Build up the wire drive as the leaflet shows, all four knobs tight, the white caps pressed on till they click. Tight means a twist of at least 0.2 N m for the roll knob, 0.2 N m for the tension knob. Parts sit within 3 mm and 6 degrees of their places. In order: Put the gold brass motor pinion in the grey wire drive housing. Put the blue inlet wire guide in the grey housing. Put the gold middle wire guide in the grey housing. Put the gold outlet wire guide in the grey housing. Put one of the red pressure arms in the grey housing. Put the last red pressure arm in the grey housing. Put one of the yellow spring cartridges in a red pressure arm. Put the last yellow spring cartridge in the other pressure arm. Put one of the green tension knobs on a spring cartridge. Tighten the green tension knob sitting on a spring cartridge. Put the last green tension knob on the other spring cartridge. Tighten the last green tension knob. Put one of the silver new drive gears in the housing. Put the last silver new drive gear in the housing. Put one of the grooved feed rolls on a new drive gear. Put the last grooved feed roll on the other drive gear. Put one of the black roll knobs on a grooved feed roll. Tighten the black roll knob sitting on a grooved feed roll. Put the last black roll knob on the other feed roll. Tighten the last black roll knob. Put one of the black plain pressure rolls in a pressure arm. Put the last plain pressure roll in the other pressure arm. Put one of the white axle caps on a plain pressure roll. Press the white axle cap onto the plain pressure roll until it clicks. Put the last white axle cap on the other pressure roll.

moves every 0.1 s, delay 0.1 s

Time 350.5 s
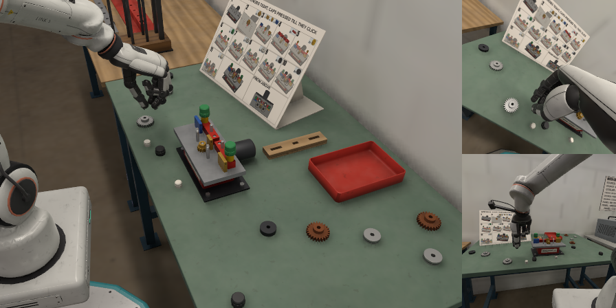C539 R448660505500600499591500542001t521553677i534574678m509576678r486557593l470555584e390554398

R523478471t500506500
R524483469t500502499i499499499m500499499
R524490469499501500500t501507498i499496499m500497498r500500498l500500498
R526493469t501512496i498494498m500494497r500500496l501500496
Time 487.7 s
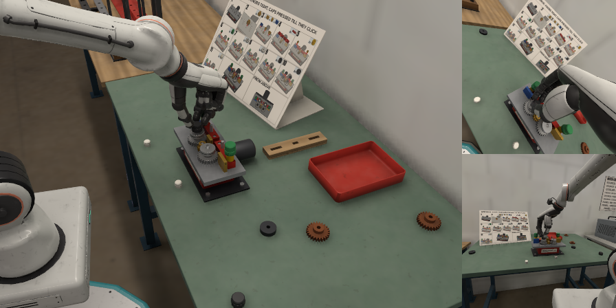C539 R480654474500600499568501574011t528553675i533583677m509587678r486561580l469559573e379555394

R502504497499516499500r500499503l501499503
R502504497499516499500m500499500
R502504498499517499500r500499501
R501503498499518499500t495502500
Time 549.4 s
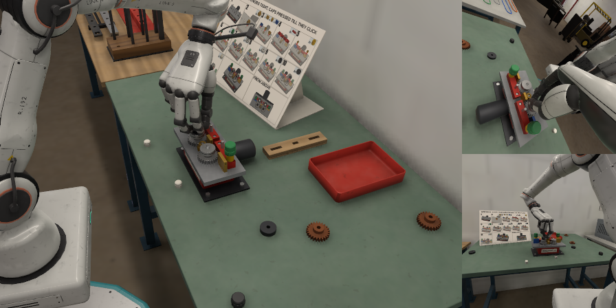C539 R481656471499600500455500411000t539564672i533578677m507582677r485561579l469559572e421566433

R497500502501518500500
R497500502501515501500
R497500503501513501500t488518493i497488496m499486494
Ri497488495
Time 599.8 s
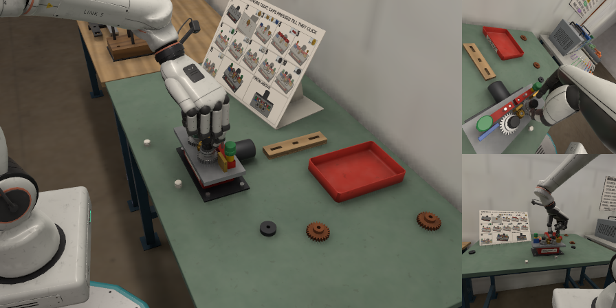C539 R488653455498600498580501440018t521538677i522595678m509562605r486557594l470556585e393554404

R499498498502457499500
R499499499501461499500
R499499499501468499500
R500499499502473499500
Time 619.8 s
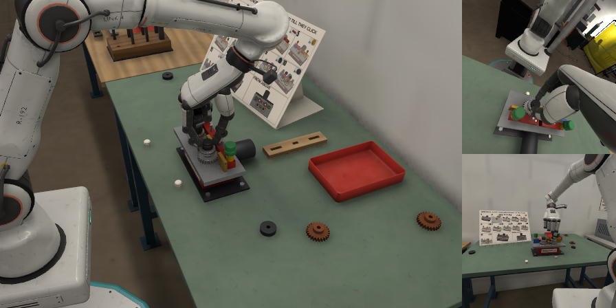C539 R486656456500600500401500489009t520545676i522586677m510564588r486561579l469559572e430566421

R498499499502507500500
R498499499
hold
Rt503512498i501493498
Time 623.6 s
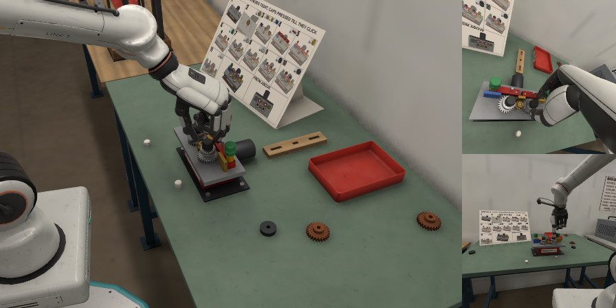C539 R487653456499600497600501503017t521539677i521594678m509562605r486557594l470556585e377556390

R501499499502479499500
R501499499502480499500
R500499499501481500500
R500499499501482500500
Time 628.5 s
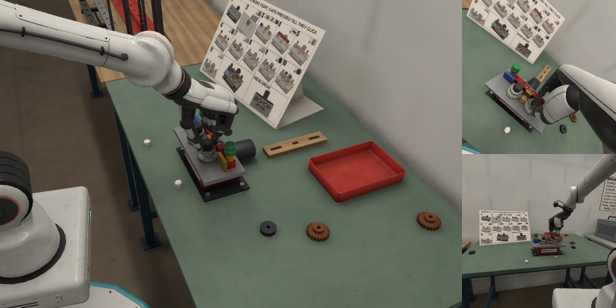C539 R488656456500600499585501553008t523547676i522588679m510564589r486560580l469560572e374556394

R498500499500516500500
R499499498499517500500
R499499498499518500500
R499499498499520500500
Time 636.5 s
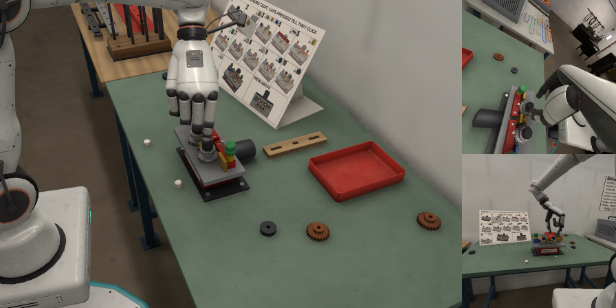C539 R487647455498600500510500401018t521538677i522595678m509562605r486558594l470555585e407558418

R500498498500489500500
R500498499501492499500
hold
R499499499500499500500
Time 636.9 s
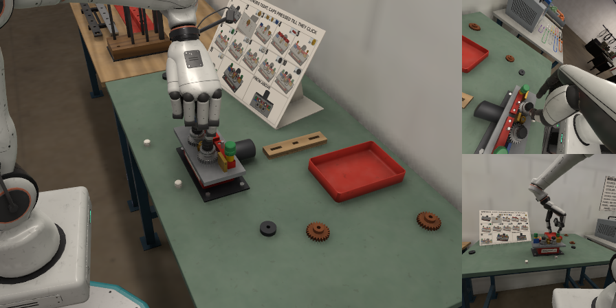C539 R487646455499600500528500404018t521538677i522595678m509562605r486558594l470555585e403556414

hold
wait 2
Rt500495501i500508501m499500506
Rt500478503i502522503m498502527
Rt500460502i506539502m497531559
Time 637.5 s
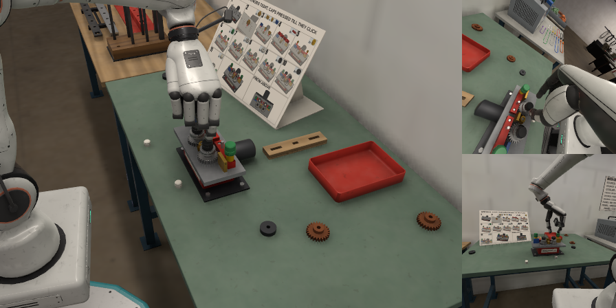C539 R487646455498600500529500404020t521538677i522596679m509561606r486558594l470555585e403556414

Rt500456498i507537499m497576563
Rt500468495i504525496m500573540
Ri507515496m503548510
Rm503522500
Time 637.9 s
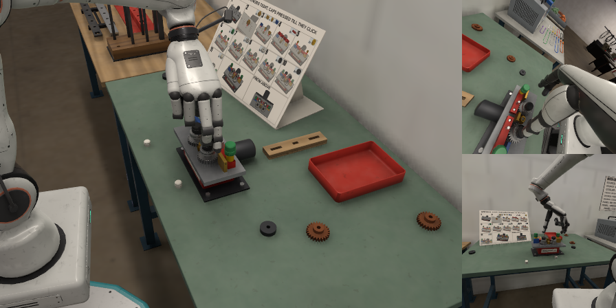C539 R487646455499600500528500404122t521490677i528640679m506627678r486558594l470555585e403556414

hold
Rt500503501i501500500m500495500
Rt500508502i500493500m500489500
R499500499t500511502i500490500m500489500
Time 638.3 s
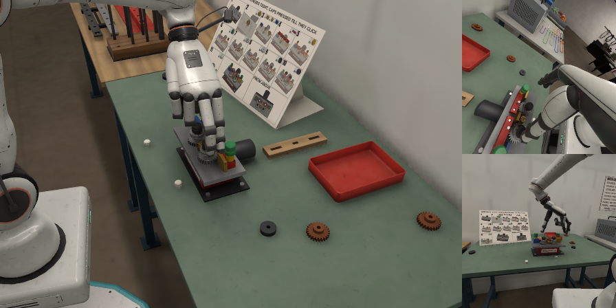C539 R487646455499600500528500404136t521485675i534645678m509646678r486558594l470555585e403556414

Rt500512501i500492499m500489500
Rt500510500i500492499m500488500
Rt500508499i500490500m500488500
Rt500509499i500489500m500488500
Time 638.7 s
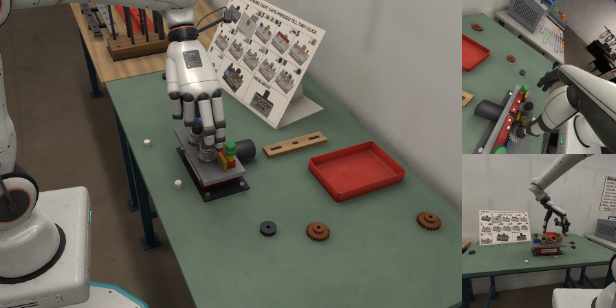C539 R487646455499600500528500404110t521499677i533632678m509629678r486558594l470555585e403556414

Rt500509500i500488500m500488500
Rt500511500i500489500m500488500
Rt500511500i500489500m500488500
Rt500510500i500488500m500488500
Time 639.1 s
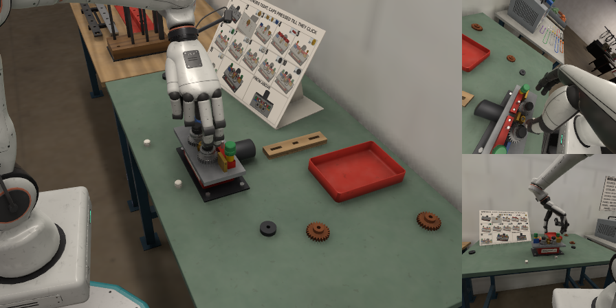C539 R487646455498600500528500404083t521511677i533617678m509613678r486558594l470555585e403556414

Rt500510500i500488500m500488500
Rt500510500i500488500m500488500
Rt500510500i500487500m500489500
Rt500511500i500489500m500494500
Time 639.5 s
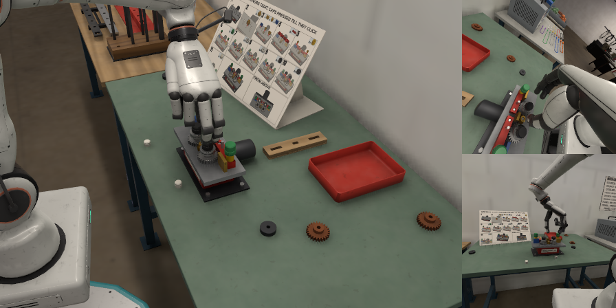C539 R487646455498600500528500404054t521524677i533602678m508598678r486558594l470555585e403556414

Rt500511500i500494500m500497500
Rt500512500i500497500
Rt500504499i500496499m500496499r500500499l500500499
Rt500501500i500499500m500499500r500499500l499500500
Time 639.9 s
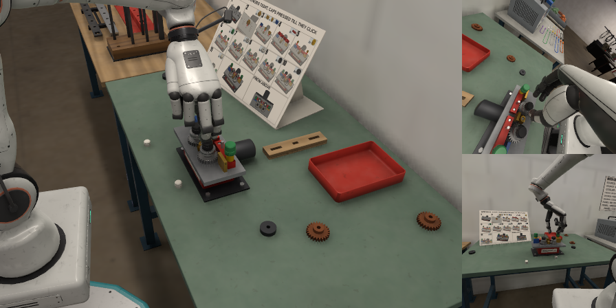C539 R487646455498600500528500404032t521538677i533592678m508591678r486558594l470555585e403556414

Rt500502499i500499499m500499499l499500500
Rt501511498i500496499m500497499r500500497l500500498
Rt500502500i500501500m500501500r499500500l501500500
Rt500501500i500500501m501500500l501500500
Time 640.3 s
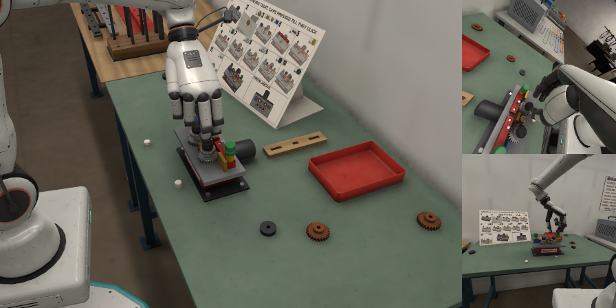C539 R487646455498600500528500404024t522543676i533589677m508589677r486557593l469555584e403556414

Rt499496501i500503501m501503501r500500502l501500501
R500500499
R500501499
R500501499
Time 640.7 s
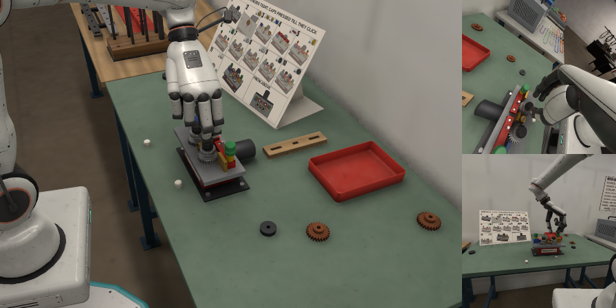C539 R487647455499600500528500404027t521542676i533590678m509591678r486557594l470555584e403556414

R500502499
R499503499
R499504499
R500504499
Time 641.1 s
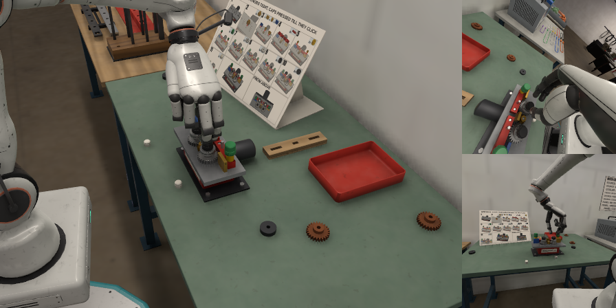C539 R487648455498600500528500404027t521542676i533591678m509591678r486557594l470555584e403556414

R500504499
R500504499
R499506499
R499507499
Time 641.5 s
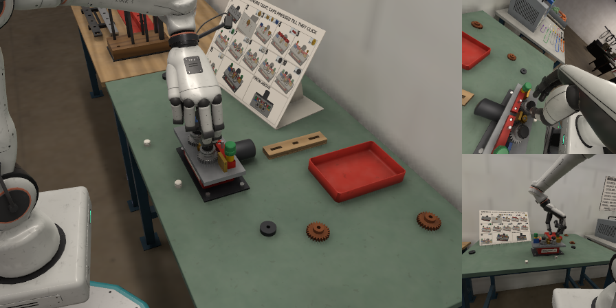C539 R487650455498600500528500404027t521542676i533591678m509591678r486557594l470555584e404556415

R499508499
R499508498
R500508498
R500506499
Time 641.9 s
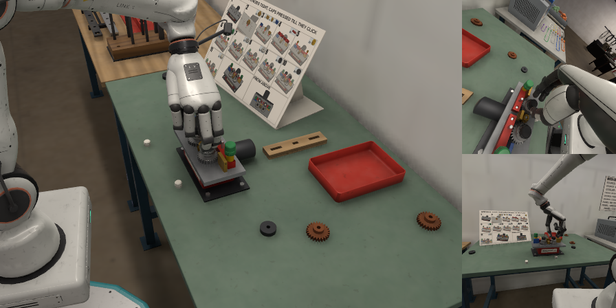C539 R487654455498600499528500404027t521542676i533591678m509591678r486557594l470555584e404557415

R500504500
R499503500
hold
hold
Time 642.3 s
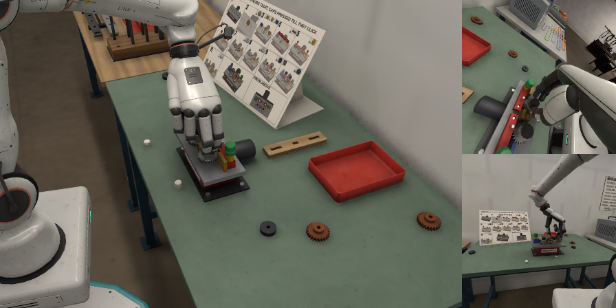C539 R487656455498600500528500404027t521542676i533591678m509591678r486557594l470555584e405557416

hold
Rt500504500i500494500m500495500
R501499499
Rt500504501i500494500m500494500
Rt500499500i500500499m500494500
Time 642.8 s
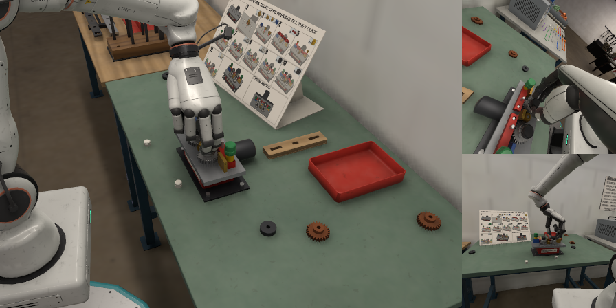C539 R487656455498600500528500404020t521545676i534587679m509586678r486557594l470555584e405557416

Rm500495500
Rt501503499i500497499m499499499
Rt501512497i499492498m499496497r500500498l500500498
Rt502520495i498489498m499492496r500500496l500500496
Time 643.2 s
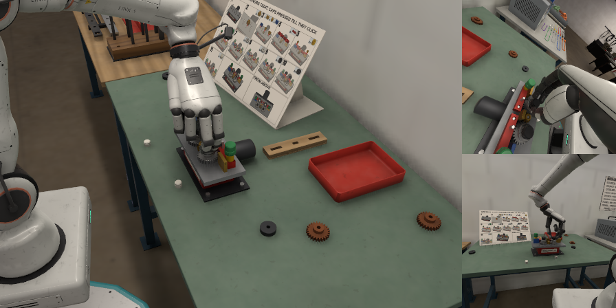C539 R487656455498600500528500404019t521545676i534586678m509583678r486557594l470555584e405557416

R499499499500502500500t502520494i498489497r500500496l501500496
R499499499500505500500t502519495r500500496l501501496
R499500500500509500500r500500496l501501496
R500500500500513500500r500500496
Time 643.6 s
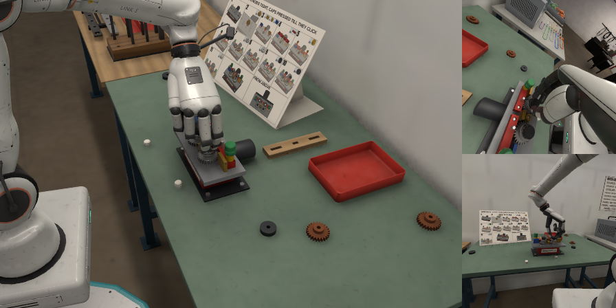C539 R487656455499600499523500403015t521547676i534585678m509582677r486557589l470556579e406557417

R500500499500516500500t503519494i498488496m500492496r500501496l500501497
R500500499501516500500t503522493i498487496m500491496r500501496l500501497
R500500499501516500500t504524491i497486495m500490495r500501496l500501497
R500500499500516501500t504525491i497486495m499489495r499501497l500501497
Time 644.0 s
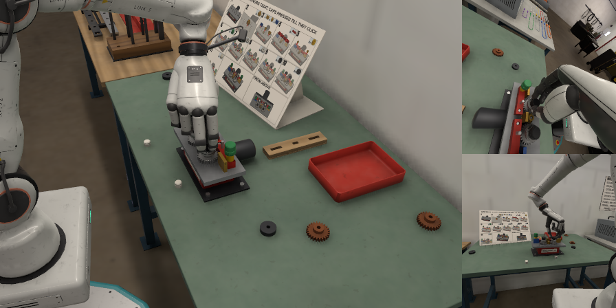C539 R487656455499600500500500400015t520547676i534584678m509582677r486558583l470557575e410559421

R500500499500516501500r499501497
R500500498501516500500r499502498l500501499
R500500498501516500500
R499499499500515500500
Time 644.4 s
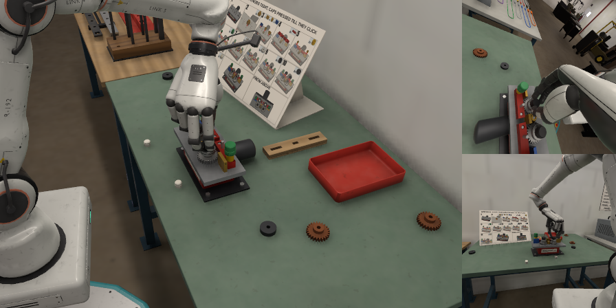C539 R487656455499600500475500403014t519547676i534584678m509582677r486559580l469559573e416561424

R499499499500515500500t505526491i497486495m500490496r500502499
R500500499501516500500
R500500499501516500500t505523493i497487496m500492497
R499499499500516500500t506524492i497486495m499491496
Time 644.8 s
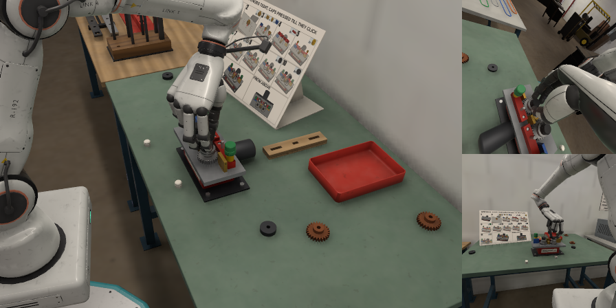C539 R487656455499600500453500412014t519547676i534584678m509582677r486561580l469559572e420563425

R499499499500516500500t506526492m499490496
R500500499501515500500t505523492i497487495m499492496
R500500498501514500500t505520494i497489496m500494497l500501499
R499500498501512500500t506522493i497487496m500492497
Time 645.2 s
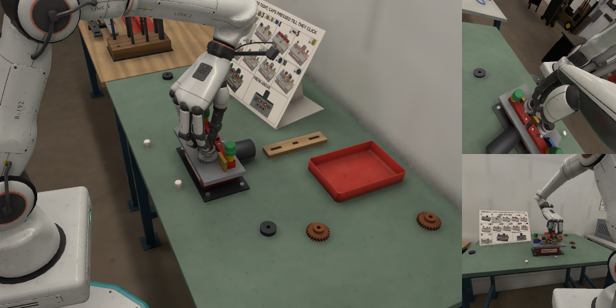C539 R487656456499600500434500425014t519547676i534584678m508582677r486561580l469559572e424565426

R499499499501509500500t506518495i498489497m500494498
Rt506521494i498488496m500493498
Rt507524492i497487495m500492496
Rt507526491i497485494m500490496
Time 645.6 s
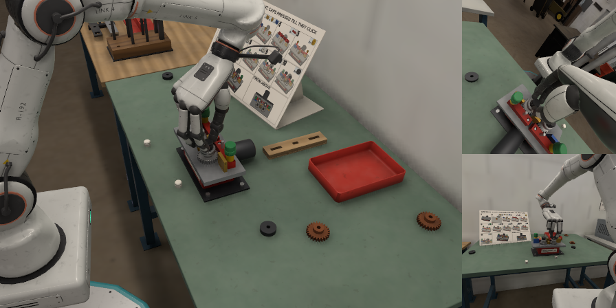C539 R487656456499600501426500432014t519547676i534584678m509582677r486561579l469560572e426566426

Rm499491496
R500500499500502500500t507527491
R500500499500505500500
R499500499500508500500m500491496
R499500498501511500500i496485494
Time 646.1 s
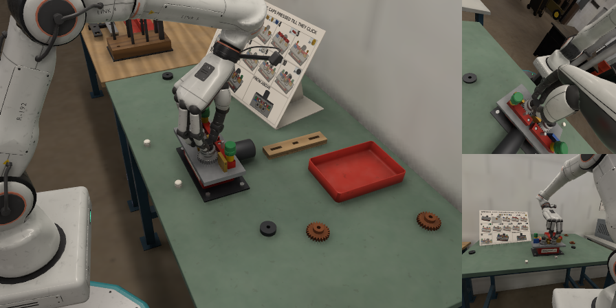C539 R487656456499600501423500436014t519548676i535583678m508582677r486561579l469560572e427566426

R499500498501513500500t508527490
R499500499500513500500
R499499499500514500500
R499499499501514500500
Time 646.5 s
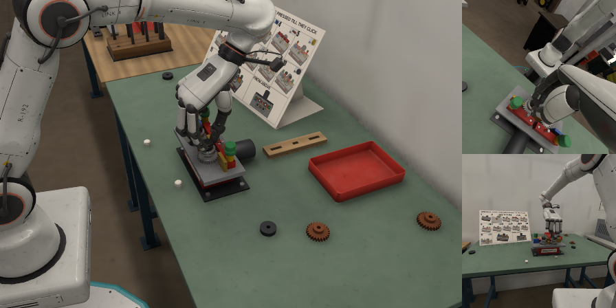C539 R487656456499600500413499451014t519547676i534583678m509582677r486561579l469560572e429566425

R499499499501514500500
R499499499500513499500
R499499499500512499500
R498499499501511500500t510527491
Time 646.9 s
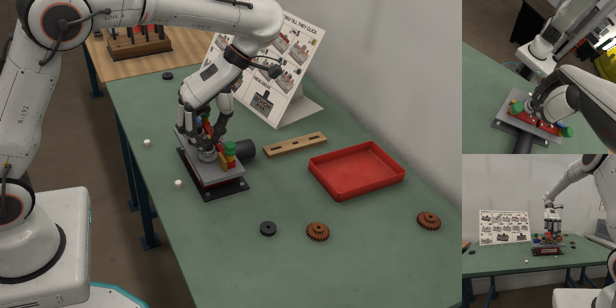C539 R487656456500600500405500469014t518548676i534583678m509582678r486561579l469560572e430567423

R499499498501508500500
hold
R498499499
Rt512528490i497485494
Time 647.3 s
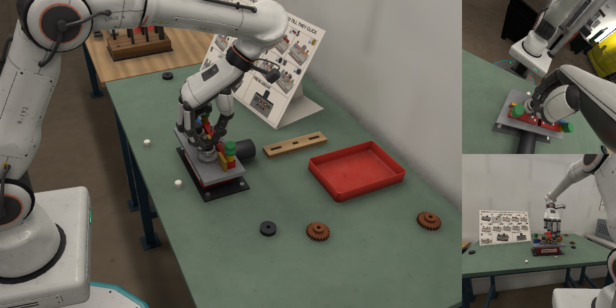C539 R487656456499600501403500478014t518547676i534583677m509582678r486561579l469560572e431567422

hold
R499499499501502500500
R499499499500505500500t512529490i496484494
R499499499500508500500
R499499499500511499500
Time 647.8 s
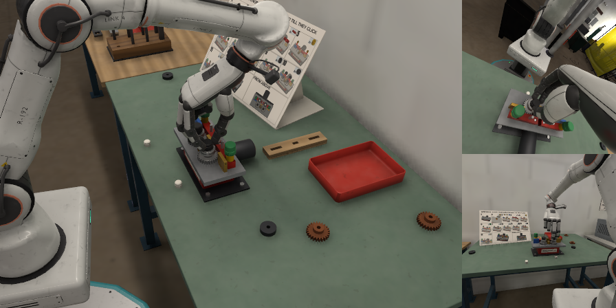C539 R487656456499600501402499482014t518547676i534583677m509582678r486561579l469560572e431567422

R499499499501513499500t513529490
R499499499501514500500
R499499499500513500500
R499499499500511499500
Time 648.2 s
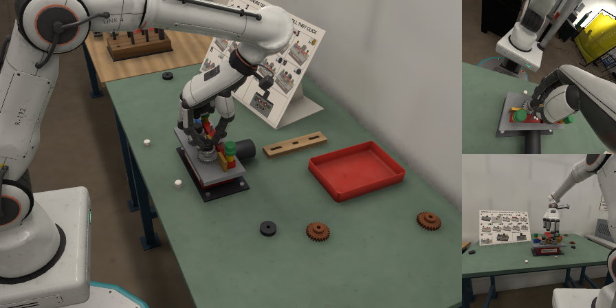C539 R487656456499600501400499501014t518547676i534583677m509582678r486561579l469560572e431566420

R499499500501507499500t515529490
R499499500501504500500
hold
hold
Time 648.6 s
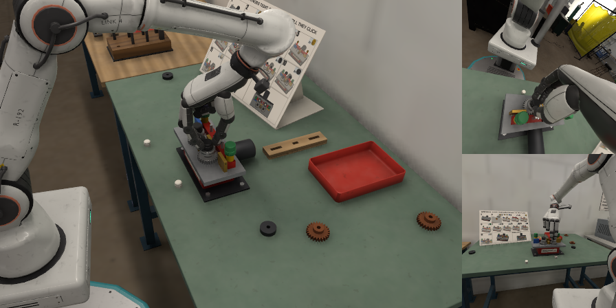C539 R487656456499600501400499509014t517548676i534583677m509583678r486561579l469560572e430566419

Rt508515496i498492497m500495498
Rt500499500i500499500m500499500
Ri500501500m500501500
Rt501499500i500502500m500502500
R499499499t501499500i499502500m500503500
Rt501498500i500502500m500503500
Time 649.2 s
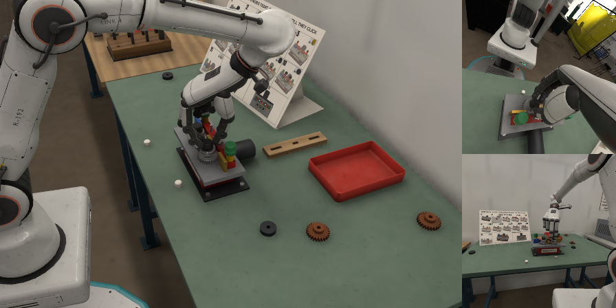C539 R487656456500600501400499509018t516545676i535585678m509584678r486561579l469560572e430566418

Rt501496500i500504500m500504500
Ri500503500
Rt501499500m500503500r500499502l500499502
Rt502501500l501496504
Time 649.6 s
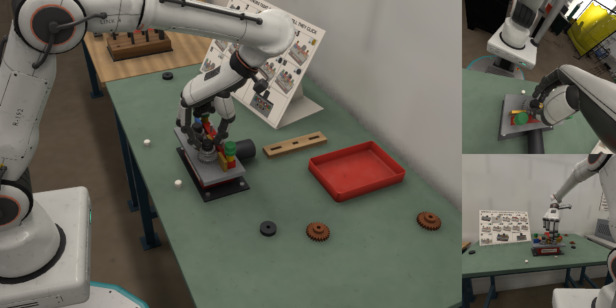C539 R487656456500600501400500510026t517541676i534589678m509588678r486561579l469560572e430565418

Rt503501500i500501500r500497509l500498506
Rt503501500r500498506l501498508
Ri499501500r500496506
Rr500498505l501500504
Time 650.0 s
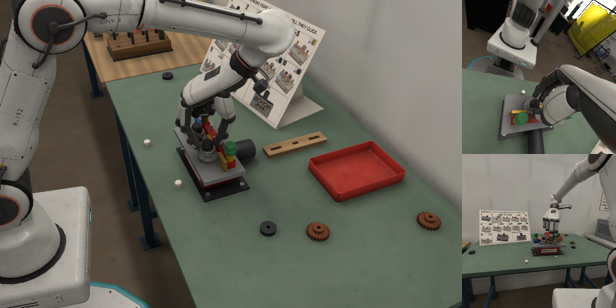C539 R487656456500600501400500510026t520542676i534590678m509590678r486558587l469557578e430565418

Rl501500502
R499499499500497499500l501500502
R499497499500493499500r500501502
R499496499500488500500r500501502l500499502
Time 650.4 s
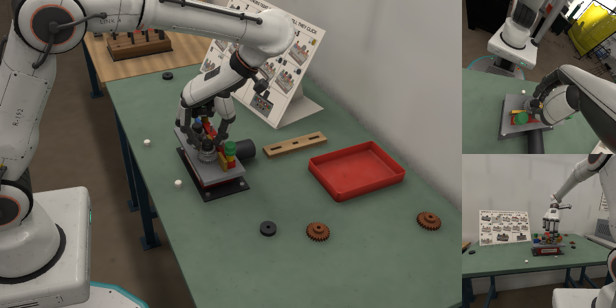C539 R487656456500600501400500508026t521542676i533590678m509590678r486556591l470556583e430565418

R499496499500484500500
R499498499500482500500
R499498499499481500500
R499498500499481500500
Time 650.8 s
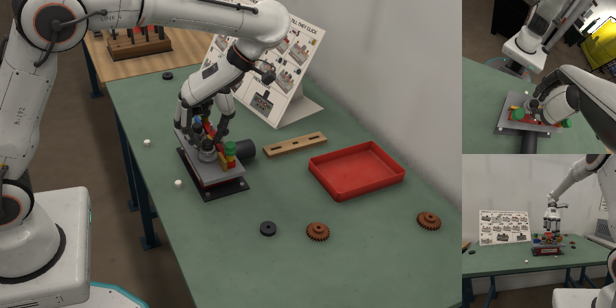C539 R487655456500600502401501485026t521542676i533590678m509590678r486557593l469555585e430566421

R499499500499481500500
R499500499500481500500
R499500499500481500500
R499500499499481500500
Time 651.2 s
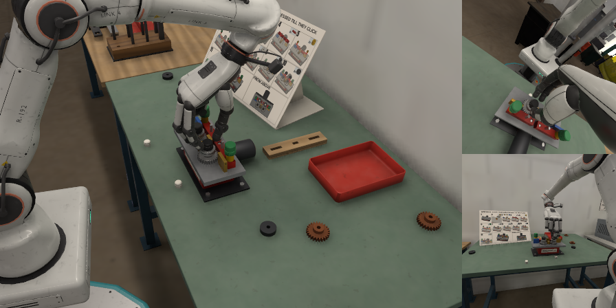C539 R487655456500600502410501457026t521542676i533590678m509590678r486557593l469555585e429566423

R499501499499482500500
R500502499499483500500
R499503499499485500500
R499502499500490500500
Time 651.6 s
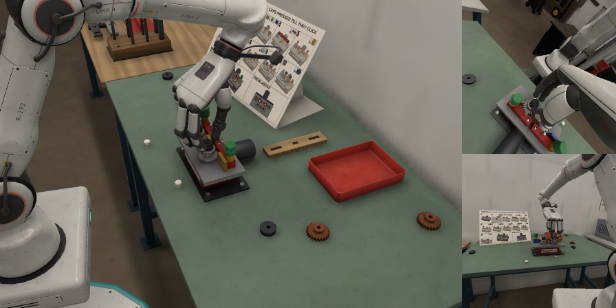C539 R487655456499600501425500434026t521542676i533590678m509590678r486557593l469555585e426565425

hold
hold
hold
Rt501504500i500496500m500495500
hold
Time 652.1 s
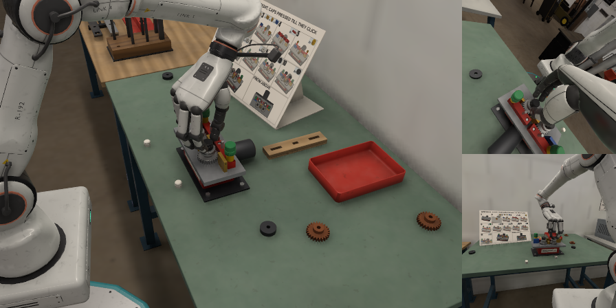C539 R487656456499600501431500427026t521542676i533590678m509590678r486557593l469555585e425565426

Rt500504500i500496500m500495500
Rt500499500i500495500m500495500
Ri500501500m500495500
Rt501506499i500498499m500498499l501500499
Rt502518495i499493497m499495496r500501497l501501497
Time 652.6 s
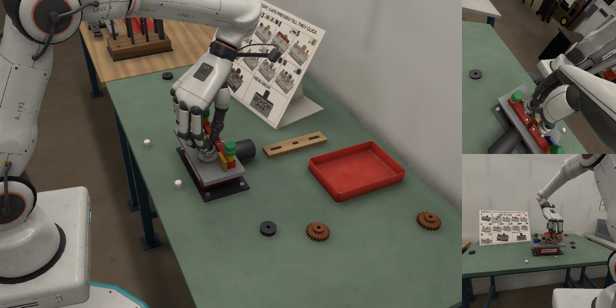C539 R487656455499600501431500427020t521544677i534586678m509583679r486557593l469555585e425565426

Rt503526491i498488496m499490494r500500496l501501496
R499500499500502500500t502520494i498491497m499492496r500500496l501501496
R499499499500505500500t502521494i498490497m500491497r500500496l501501496
R499499499500509500500t503524492i498488496m500490496r500500496
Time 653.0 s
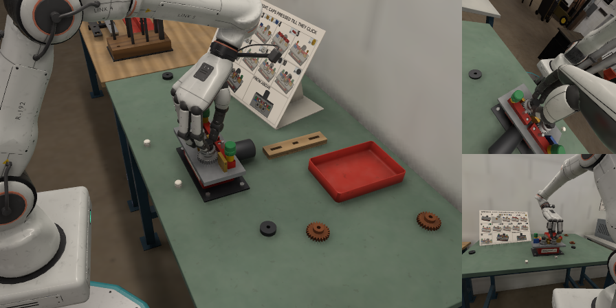C539 R487656456499600501430500429015t521547676i534585678m508583677r486557589l470557580e425565426

R499499498500512500500t504526491i498487496m500489495r500501496l500500497
R499499498500514500500r500501496l500500497
R498499499500514500500r499501496l500501497
R498499499501515500500r499501496l500501497
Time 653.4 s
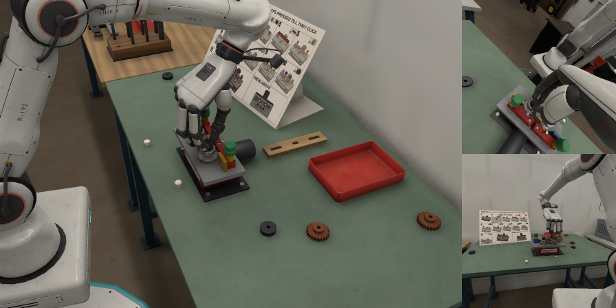C539 R487656456499600501418499443015t519547676i534584677m509583677r486558584l470557576e428566425

R498500499501515500500
R498500499501515500500t508527491m499488494r500502498l500501498
R498499500500515500500
R498499500500515500500t511527491i497490496m499487494r500502499
